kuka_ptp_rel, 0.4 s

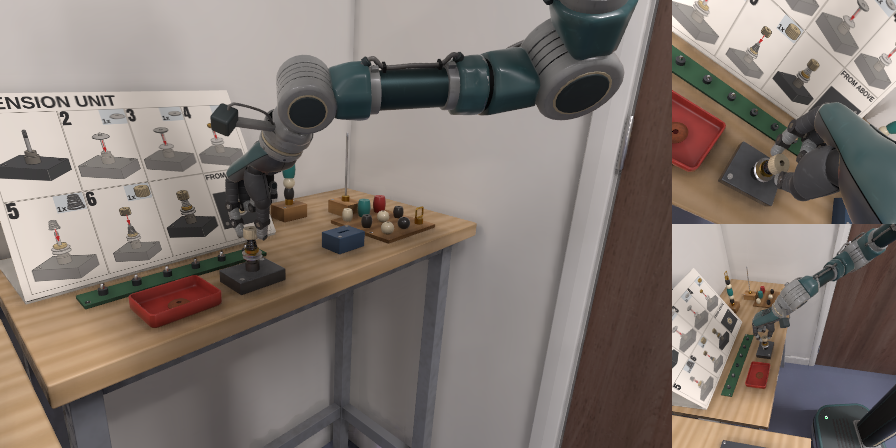R joints 13 43 -41 106 8 -65 60, 488 -197 933, 0 0 -100, 98 -19 0, 4, tips 6 33 125, 24 59 125, 7 44 70, -10 42 63, -22 40 57. Torso joints 914. Base. Camera 26 254 1154, 54 -78 -31, -82 -57 2

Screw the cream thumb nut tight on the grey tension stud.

GRIP(0.0)
SET_thumb({thumb_x 3.3, thumb_y 1.2, thumb_z -1.9})
SET_index({index_x -3.5, index_y 0.2, index_z -0.5})
